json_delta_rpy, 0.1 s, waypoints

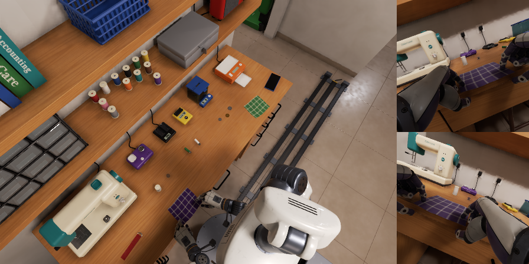R 303 -41 781, 46 38 -80, 87 0 50, 18, tips 15 24 124, 15 70 126, 6 43 74, -10 40 66, -21 39 60. L 304 96 781, 46 -38 -80, -87 0 -50, 18, tips 15 -24 125, 15 -70 125, 6 -43 74, -10 -40 66, -21 -39 60. Base. Camera 207 145 2098, 26 -35 -90, -78 -62 2

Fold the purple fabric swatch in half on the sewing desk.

{"right": {"position": {"x": -15.6, "y": 0.3, "z": -12.0}, "rotation": {"roll": 0.1, "pitch": -24.9, "yaw": -0.3}, "grip": 0.18, "thumb": {"thumb_x": 0.1, "thumb_y": 0.1, "thumb_z": 0.0}, "index": {"index_x": 0.0, "index_y": -2.5, "index_z": -0.3}, "middle": {"middle_x": -0.1, "middle_y": 0.1, "middle_z": 0.2}, "ring": {"ring_x": -0.1, "ring_y": 0.0, "ring_z": 0.1}, "little": {"little_x": 0.2, "little_y": 0.0, "little_z": 0.1}}, "left": {"position": {"x": -14.4, "y": -1.2, "z": -12.0}, "rotation": {"roll": 0.3, "pitch": -25.2, "yaw": -0.1}, "grip": 0.18, "thumb": {"thumb_x": -0.2, "thumb_y": 0.5, "thumb_z": -0.3}, "index": {"index_x": 0.3, "index_y": 2.7, "index_z": -0.5}, "middle": {"middle_x": -0.1, "middle_y": -0.1, "middle_z": 0.2}, "ring": {"ring_x": -0.1, "ring_y": 0.0, "ring_z": -0.4}, "little": {"little_x": 0.0, "little_y": -0.3, "little_z": -0.1}}, "base": {"forward": 0.0, "left": 0.2, "turn_left": 0.0}}
